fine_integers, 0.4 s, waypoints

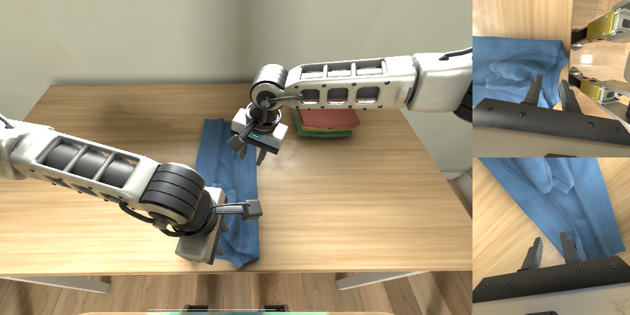R 432 -39 881, 2 10 -99, 42 90 10, 34. L 232 32 877, 0 -21 -98, -98 20 -4, 33. Base. Head 0 54. Camera 113 0 1324, 58 0 -81, 0 -100 0
43160,-3854,88136,-6687,-30629,-1607,3378,23179,3173,87698,18888,-23249,2437,3309,0,0,0,-8,9502

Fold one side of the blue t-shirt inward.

39158,-6851,89136,-10195,-28920,-2623,3363,23682,6672,88198,19265,-22382,3043,3755,-52,0,0,-29,9374
